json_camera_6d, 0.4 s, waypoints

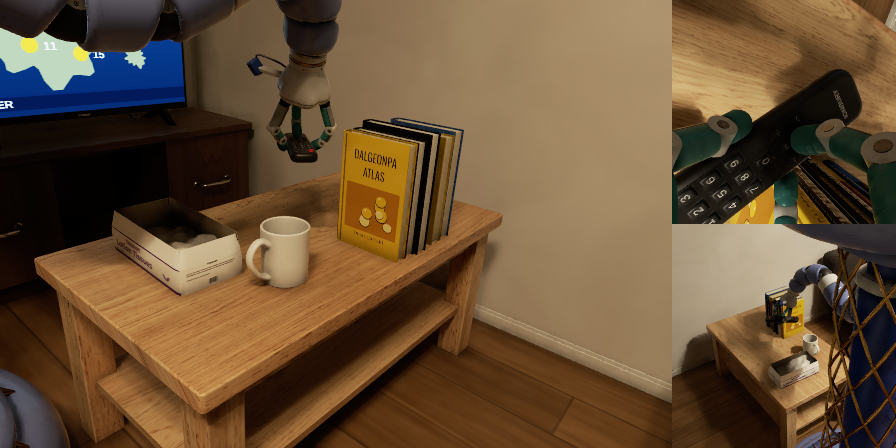R -69 -157 893, -15 66 73, 74 -41 53, 36, tips 0 -33 146, 12 7 141, -27 17 146. Camera 401, 5 -92 -38
{"arm": {"position": [-0.069, -0.157, 0.893], "rotation": [-0.651, -0.625, 0.431, 0.743, -0.411, 0.527], "gripper": 0.036, "thumb": [0.000, -0.033, 0.146], "index": [0.012, 0.007, 0.141], "middle": [-0.027, 0.017, 0.146]}}

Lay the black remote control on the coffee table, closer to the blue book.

{"arm": {"position": [-0.099, -0.205, 0.962], "rotation": [-0.418, -0.683, 0.599, 0.908, -0.309, 0.282], "gripper": 0.021, "thumb": [0.000, -0.020, 0.143], "index": [0.012, 0.007, 0.141], "middle": [-0.017, -0.001, 0.140]}}
